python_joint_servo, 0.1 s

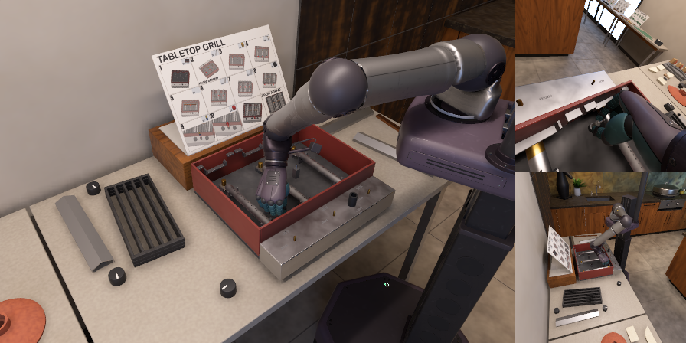R joints -57 86 -47 98 107 82 -146, 371 229 67, -17 -4 -99, -22 98 0, 1, tips 15 35 124, 16 58 126, 6 44 65, -10 42 58, -22 41 53. Torso joints 870. Base. Camera 57 907 833, 39 -67 -64, -86 -51 1
arm.servo_j([-0.999, 1.503, -0.819, 1.713, 1.868, 1.439, -2.554])
arm.gripper.move(0.001)
arm.move_thumb(0.015, 0.035, 0.124)
arm.move_index(0.016, 0.058, 0.126)
arm.move_middle(0.006, 0.044, 0.065)
arm.move_ring(-0.010, 0.042, 0.058)
arm.move_little(-0.022, 0.041, 0.053)
torso.move(0.870)
base.move(0.000, 0.000, 0.000)

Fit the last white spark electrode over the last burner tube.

arm.servo_j([-1.007, 1.504, -0.835, 1.700, 1.838, 1.459, -2.568])
arm.gripper.move(0.000)
arm.move_thumb(0.015, 0.041, 0.123)
arm.move_index(0.017, 0.051, 0.123)
arm.move_ring(-0.011, 0.042, 0.058)
arm.move_little(-0.021, 0.041, 0.052)
